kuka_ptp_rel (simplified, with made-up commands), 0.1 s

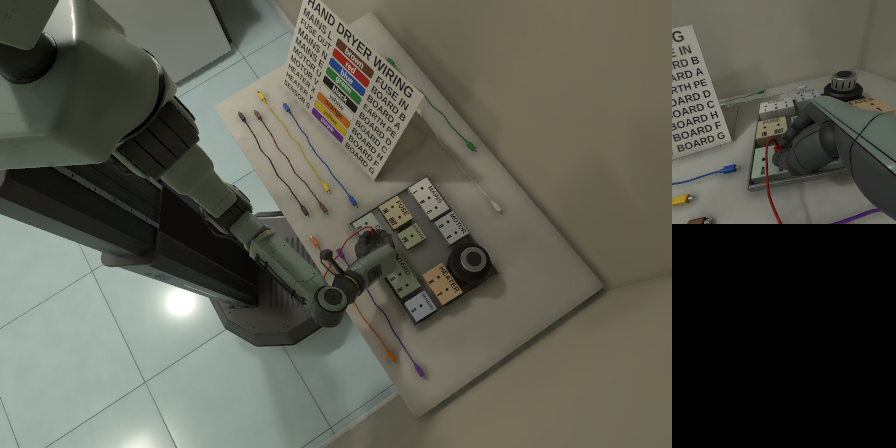R joints 45 -8 107 57 -99 -26, 412 -39 928, -7 71 -70, 99 12 2, 1, tips 21 44 149, 21 73 151, 8 54 76, -14 52 67. Torso joints 750. Base. Camera 396 -329 2045, -7 28 -96, 100 -3 -8

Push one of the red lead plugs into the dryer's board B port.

GRIP(7.0)
SET_thumb({thumb_x -0.5, thumb_y -4.1, thumb_z 0.0})
SET_index({index_x -0.5, index_y 2.7, index_z -0.4})
SET_middle({middle_x 0.0, middle_y 0.1, middle_z 1.5})
SET_ring({ring_x 0.0, ring_y -1.0, ring_z 2.9})
